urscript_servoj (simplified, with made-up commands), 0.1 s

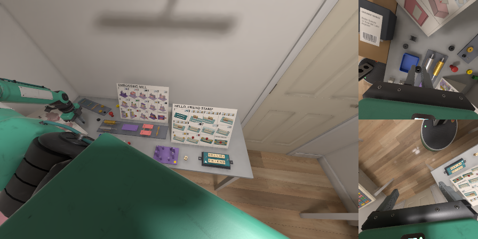R joints 48 77 -25 126 -83 114 -134, 406 -410 495, 0 0 -100, 0 100 0, 110. L joints 28 103 -83 77 124 -43 -100, 228 827 197, 0 0 -100, 86 51 0, 16. Torso joints 841. Base. Head 29 52. Camera 119 37 826, 54 30 -78, 48 -88 0
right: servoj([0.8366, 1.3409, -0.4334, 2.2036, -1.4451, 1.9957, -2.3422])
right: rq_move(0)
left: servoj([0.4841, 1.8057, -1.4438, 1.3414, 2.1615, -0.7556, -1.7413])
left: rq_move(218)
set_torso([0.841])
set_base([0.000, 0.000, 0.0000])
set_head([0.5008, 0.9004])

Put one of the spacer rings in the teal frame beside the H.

right: servoj([0.8352, 1.3439, -0.4324, 2.2047, -1.4439, 1.9936, -2.3431])
left: servoj([0.4802, 1.8120, -1.4403, 1.3593, 2.1525, -0.7489, -1.7268])
left: rq_move(255)
set_base([0.000, 0.000, 0.0002])
